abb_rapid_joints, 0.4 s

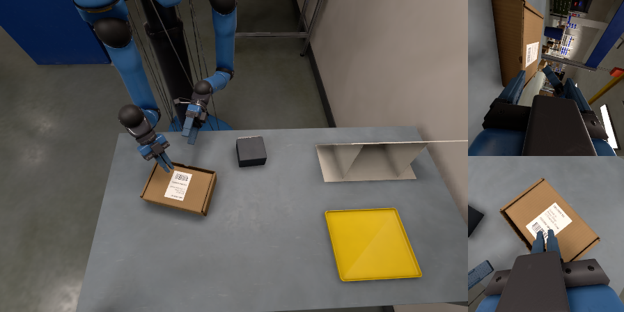R joints 14 9 138 17 -109 -21, 509 -262 152, 63 12 -77, 28 -96 8, 9. L joints -47 -5 129 -5 -47 95, 436 -143 169, 72 -67 -21, 15 -14 98, 80. Torso joints 568. Base. Camera 914 -224 894, -39 24 -89, 50 87 2
T_ROB_R: MoveAbsJ [14.2,8.8,137.7,16.7,-108.9,-21.3], vmax, fine, tool0;
T_ROB_R: g_MoveTo 9.2;
T_ROB_L: MoveAbsJ [-46.9,-5.2,129.4,-5.3,-46.5,94.5], vmax, fine, tool0;
T_ROB_L: g_MoveTo 80.2;
Set_torso [568.5];
Set_base [0.0,0.0,0.0];

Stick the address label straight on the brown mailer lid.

T_ROB_R: MoveAbsJ [19.0,10.5,144.0,19.2,-111.8,-23.8], vmax, fine, tool0;
T_ROB_R: g_MoveTo 70.9;
T_ROB_L: MoveAbsJ [-46.9,-5.2,129.5,-5.4,-46.5,94.6], vmax, fine, tool0;
